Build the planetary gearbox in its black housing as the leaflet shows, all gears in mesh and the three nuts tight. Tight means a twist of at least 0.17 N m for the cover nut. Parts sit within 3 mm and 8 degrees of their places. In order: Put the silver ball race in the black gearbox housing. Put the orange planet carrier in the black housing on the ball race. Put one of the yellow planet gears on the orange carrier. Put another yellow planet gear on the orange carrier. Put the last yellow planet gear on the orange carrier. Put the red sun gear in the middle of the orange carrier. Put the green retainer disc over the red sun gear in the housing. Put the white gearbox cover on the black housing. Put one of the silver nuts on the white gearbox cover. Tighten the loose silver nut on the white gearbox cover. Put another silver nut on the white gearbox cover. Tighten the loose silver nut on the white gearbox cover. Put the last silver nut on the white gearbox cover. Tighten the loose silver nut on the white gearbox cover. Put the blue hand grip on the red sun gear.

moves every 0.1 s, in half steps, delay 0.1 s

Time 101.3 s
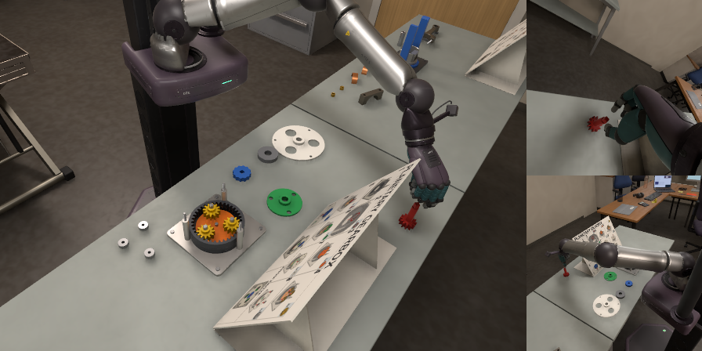C546 R605662394500600500540500408016t516525623i516568625m506543574r490540566l479539559e540582485

R498514500t500510498i501490498m500500498r500501498l500500498
R496516501t499493502i499507502m500500501r500500501l500500501
R496514501i499507501l500500501
R498514500
R498514500
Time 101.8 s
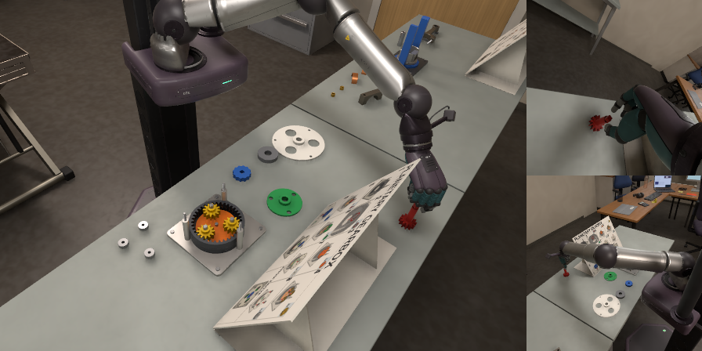C546 R605665394500600500540500408016t515525624i515569625m506543574r490540566l479539560e540583485

R498514500
R496514501
R496512501
R496514501
R498514500
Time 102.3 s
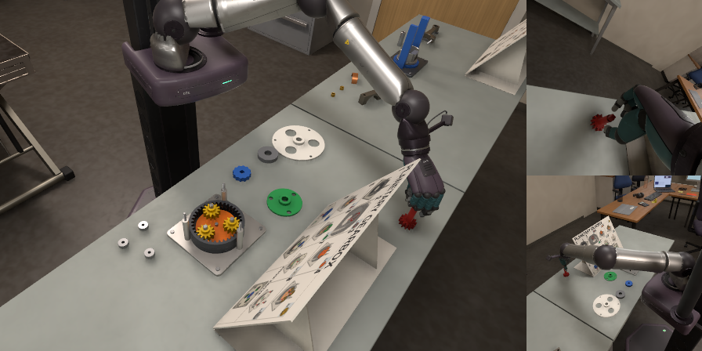C546 R605668394500600500540500408019t515523624i515570625m506543574r490540566l479539560e540585485

R498514500
R498512500
R498510500
R498506500
hold
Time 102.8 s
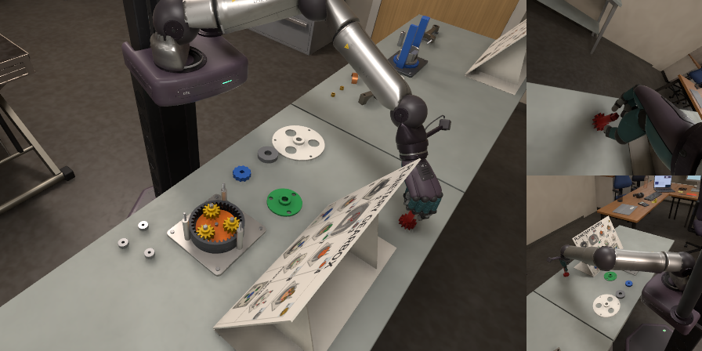C546 R605672394500600500540500408019t515523624i515570625m506543574r490540566l479539560e541587484

R498500500
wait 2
R498496500t500506500i500495500
hold
Rt500506500i500495500
Rt500505500i500495500
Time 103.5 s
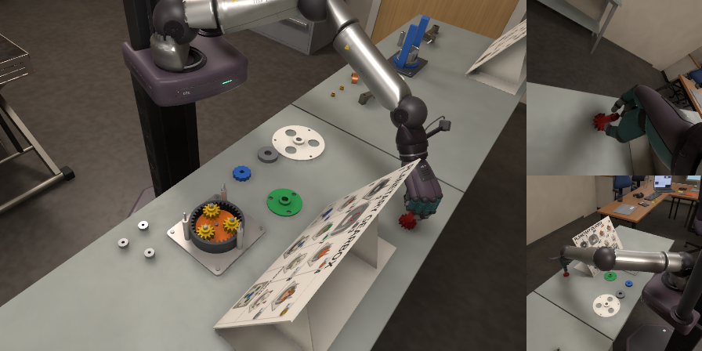C546 R605672394500600500540500408013t515527625i515567625m506543574r490540566l479539560e541587484

Rt500504500i500495500
Rt500505500i500495500
Rt500505500i501495500
Rt500501499i500498499
Rt501505498i501494498m500500499r500500499l500500499
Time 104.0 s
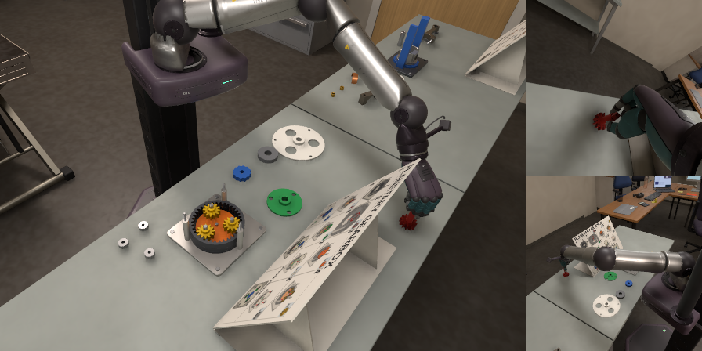C546 R605672394500600500540500408004t515533625i515561626m506543574r490540566l479539560e541587484

Rt501510496i502490496m500500497r500500497l500500497
R496484501t501513496i502488496l501500497
R492462503m500500497r500500497
R484442514500502500500m500500497r500500497l501501498
R467430535500504500500m500500497r500500497l500500498
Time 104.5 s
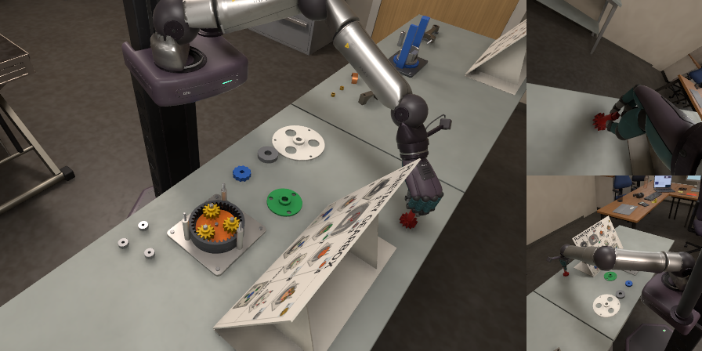C546 R605670394500600500540500408003t515534624i516559625m507543571r490540563l479539557e541586484

R448430558500508500500m500500497r500500497l500500498e476440574
R430430575500510500500m500500497r500500497l500500498e467436594
R413436585500514500500
R401440587500516500500m500500497r500501498l500501498
R389446583500518502500
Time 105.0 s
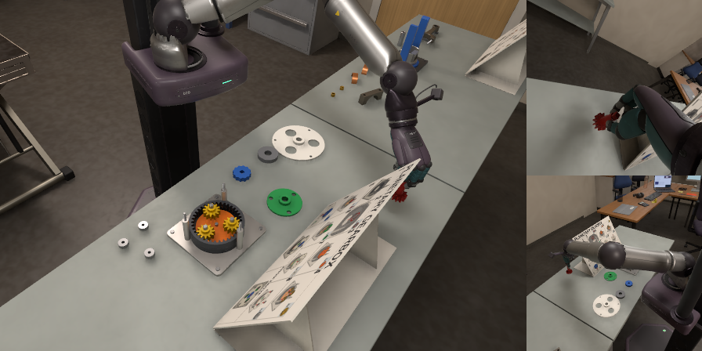C546 R595656406501600500535500406003t515534624i516559625m507544567r491540559l479540554e535573499

R382450576502518502500
R374452567502520502500t502512497m500501498r499501499l500501499e432452591
R369454559502522502500e430460587
R364456550500522502500
R358458539500522500500r500501499
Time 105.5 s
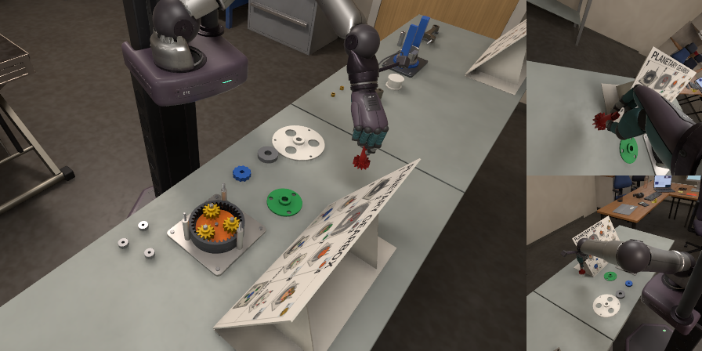C546 R571646421501600500522500402003t515534624i516560625m507545563r490541557l478541552e522561519

R354462523500522500500
R352468507500524500500
R353472491500524502500
R355476476500524502500e466472505
R357480460502524502500e480470485
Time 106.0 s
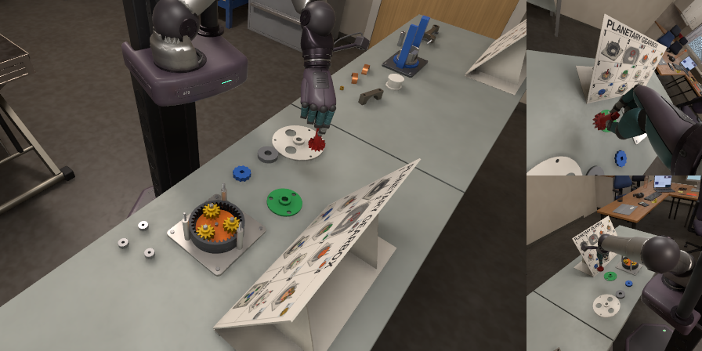C546 R542638426501600500506500400003t515534624i516560625m507545563r490542556l478541551e507552529

R361486447502524502500e493466465
R367494432500522502500
R371502420500522502500
R380510408500520500500
R387514401500520500500
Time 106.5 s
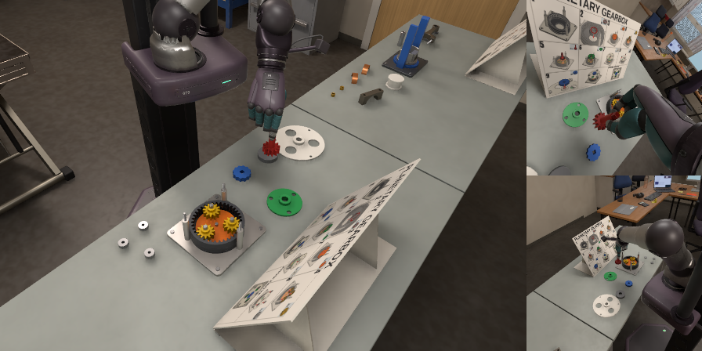C546 R514636415501600501490501401003t515534624i516560625m507545563r490542556l478541551e505543520

R396524396500518500500
R405534390498518500500
R416548395498516500500
R430562405498514500500
R449572429498510500500
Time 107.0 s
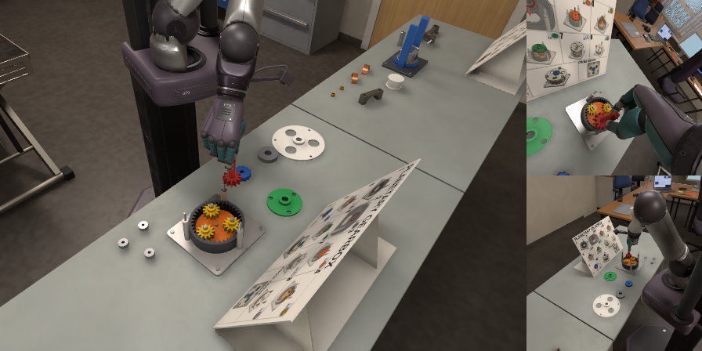C546 R493642393501600501477502403003t515534624i516560625m507545563r490542556l478541551e507534488

R471576454
R486572476500504498500
R495560493
R498542498
hold
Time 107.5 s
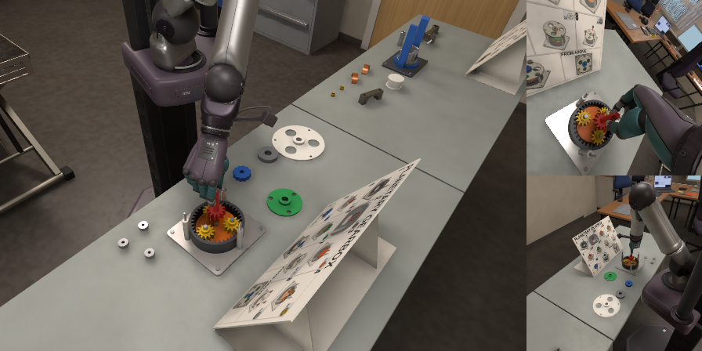C546 R487656383501600501472502404003t515534624i516560625m507545563r490542556l478541551e504535463

hold
hold
hold
R498500500
R498504498498496502500
R500508498499492504500
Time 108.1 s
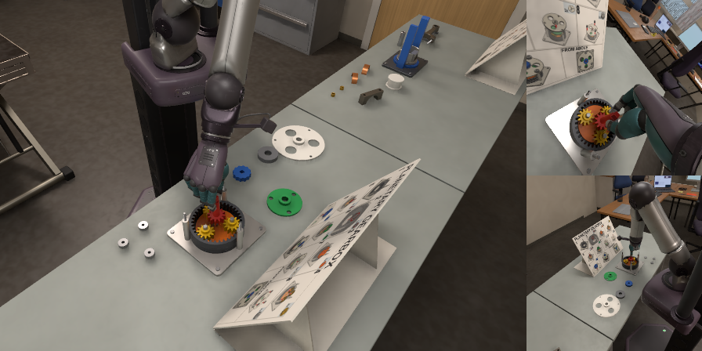C546 R487659383501600501472501404003t515534624i516560625m507545563r490542556l478541551e504536460

R500508498
R498508498
R498508500
R498508500
R498508500
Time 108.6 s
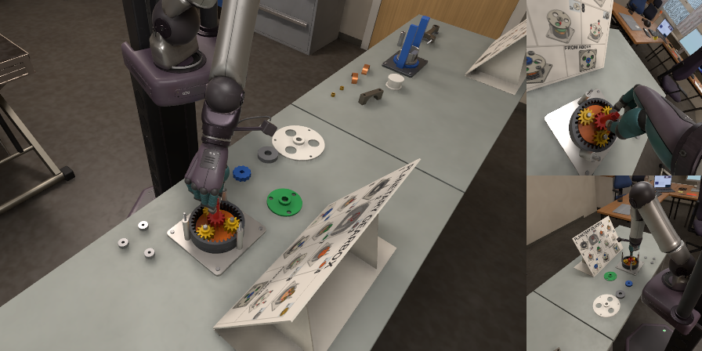C546 R487661383499600501475500403003t515534624i516560625m507545563r490542556l478541551e503536458

R498510500
R498512500
R498512500
R498512500
hold
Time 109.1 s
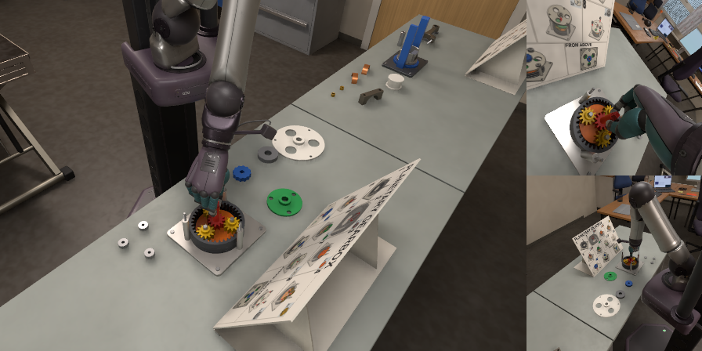C546 R487663383499600501475500403003t515534624i516560625m507545563r490542556l478541551e502537455

R498506500
hold
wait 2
Rt501509497i501492497r500501499
Rt500503499i500497499r500501500
Rt500499500i500501500r500499500
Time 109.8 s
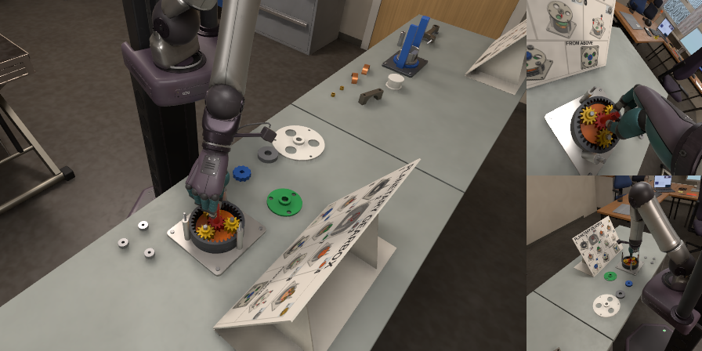C546 R487665383499600501475500403004t515534624i516560625m507545563r490542556l478541551e502538454

Rt500497500i500503500r500499500
Rt500495500i500505500
Rt500491500i500509500m500500502r500500503l500499501
Rt500493500i499506500m500499507r500499504l500498506
Rt500496500m499500507r500499507
Rm499500506l500499503
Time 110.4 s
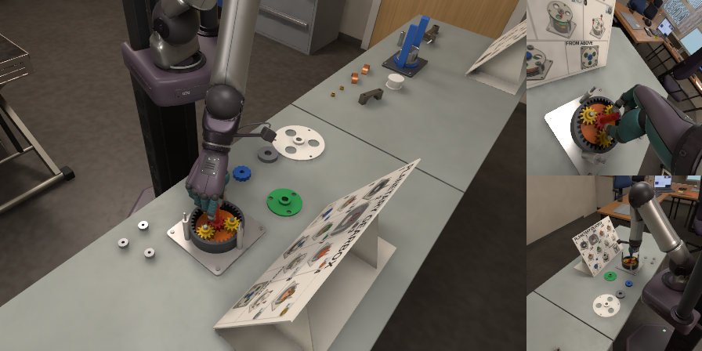C546 R487665383499600501475500403017t515525624i515569625m507544566r490541559l478540553e502538454

Rm500500502r500500504l501500502
Rm500500502
Rm500500502r500500502l501500502
Rm500500502
Rm500500502l500500501
hold
R496486501
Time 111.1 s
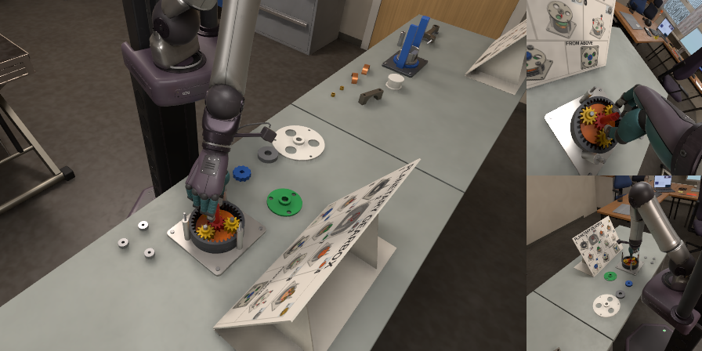C546 R487665383499600501475500403018t515524624i515570625m506543573r490540566l479539559e502538454

R498464500m500500501
R501444504500498498500
R507432507500494498500
R520438515500488500500
R542452528500478500500
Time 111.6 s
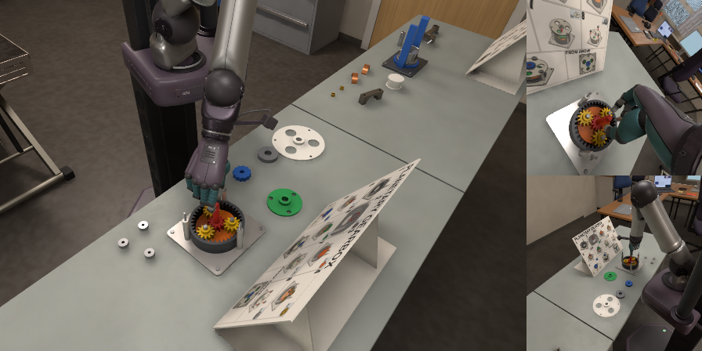C546 R488656383500600500477500403018t515524624i515570625m506543574r490540566l479539559e502535461

R560470540500468500500
R573482546500458500500
R576492548500454500500
R576500548500450500500
R571506546500450500500
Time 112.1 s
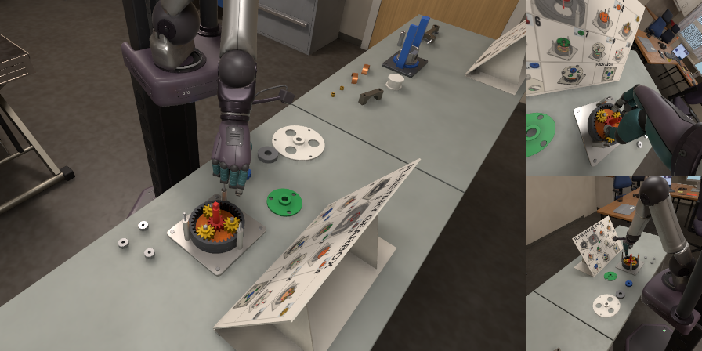C546 R501651391499600500503500400018t515524624i515570625m506543574r490540566l479539559e497529471

R569510543500450498500
R567516541500450498500
R567520541500450498500
R565526541500448498500
R565534541502448498500
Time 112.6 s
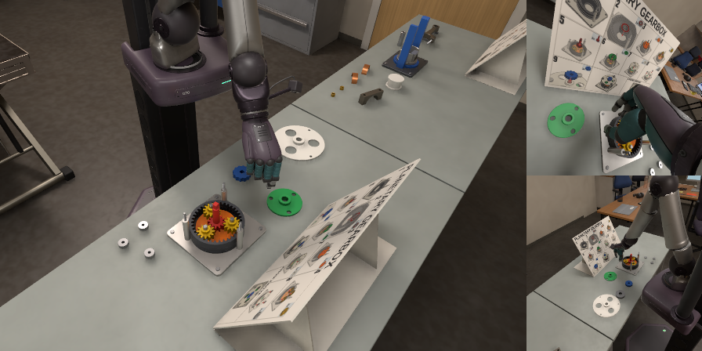C546 R516654400499600500538500407018t515524624i515570625m506543574r490540566l479539559e486526464

R560548540502450498500
R555562534502454498500
R545570530502460498500
R529568520501468496500e509548410
R514552514499478496500e504540431
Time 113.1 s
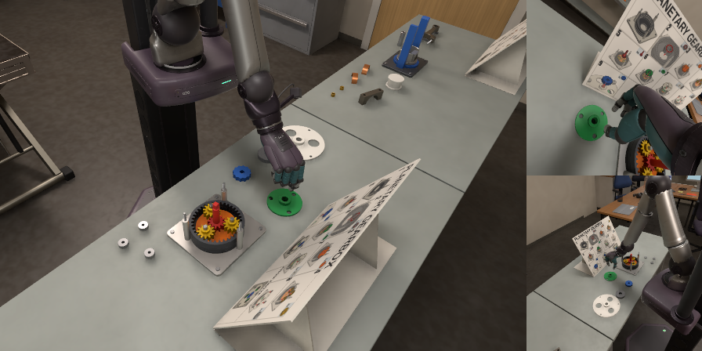C546 R527666407499600500566501425018t515524624i515570625m506543574r490540566l479539559e485530448

R505530505e500524456
hold
hold
hold
R496500501
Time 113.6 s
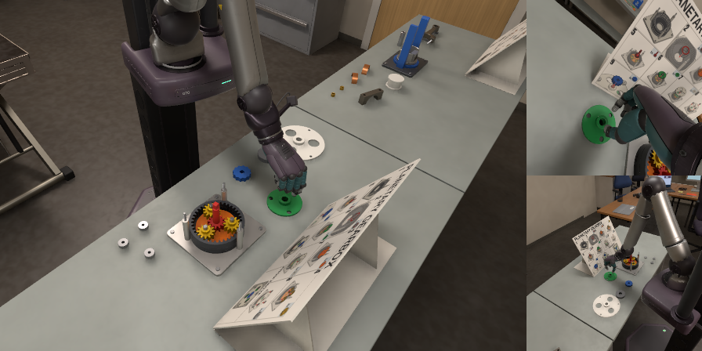C546 R529671408500600500571500430018t515524624i515570625m506543574r490540566l479539559e485535440

R496502501t500494500i500506500
R496514501t500492500i500508500
R498528500
R500538498t500497500
R500542498
R498536500
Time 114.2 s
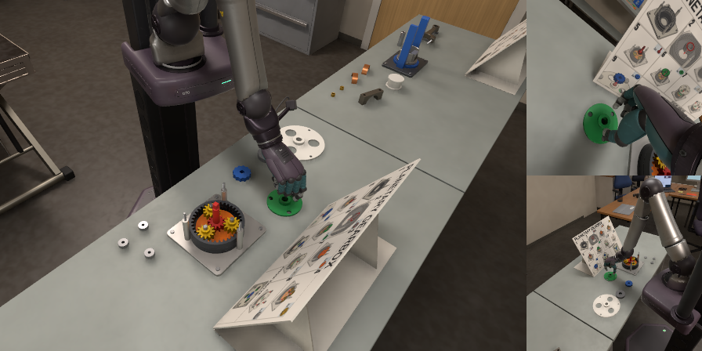C546 R529675408500600500571500430029t515516624i515577625m506543574r490540566l479539559e487538436

R496530503500500500500
R496522503
R496516501
hold
hold
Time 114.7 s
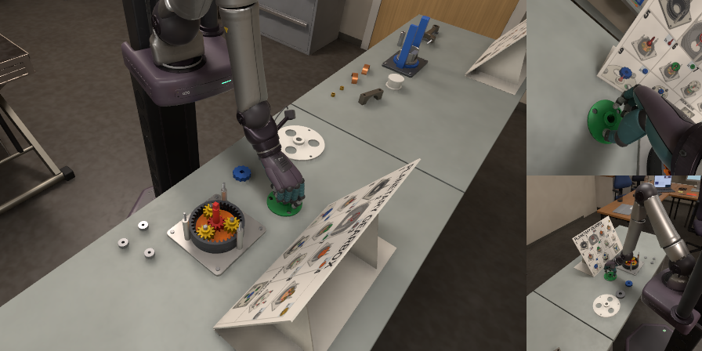C546 R529681408500600500571500430029t515516624i515578625m506543574r490540566l479539559e491544432

hold
R498500502t500506500i500495500
R496498503
hold
Rt500505500i500495500
R498498500t500504500
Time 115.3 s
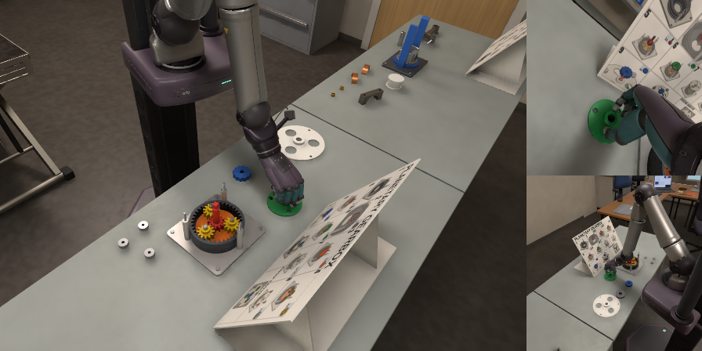C546 R528681408500600500571500430023t515521624i515573625m506543574r490540566l479539559e490544432

Rt500504500i500496500
Rt500505500i500496500
Rt500505500i500496500
Rt500502499i500498499
Rt500508498i501492498m500500498r500500499l500500499
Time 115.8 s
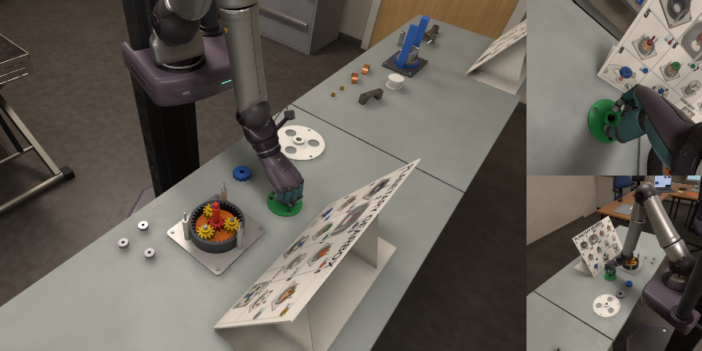C546 R528681408500600500571500430016t515525625i515569625m506543574r490540566l479539559e490543432

Rt501514496i502486496m500500497r500500497l500500497
Rt501516496i502485496m500500497l501500497
Ri502485496m500500497r500500497
Rm500500497r500500497l501501498
Rm500500497l500500498
Rm500500497r500500497l500500498
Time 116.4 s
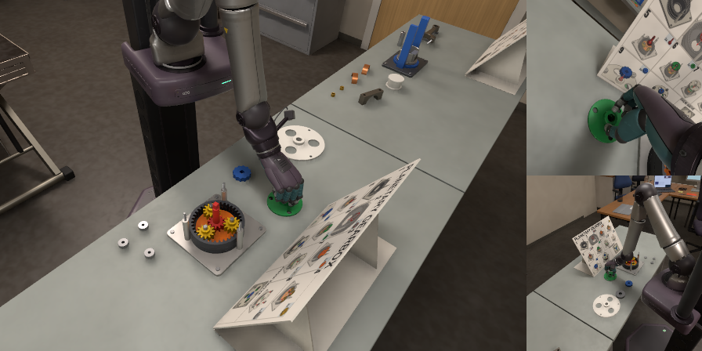C546 R528681408500600500571500430015t515526624i515567625m507544569r490540561l479540555e490544432

Rm500500497l500500498
Rm500500497r500501497l500501498
R498494500
R498474500500502500500m500501497r499501498l500501498
R494448499500506500500
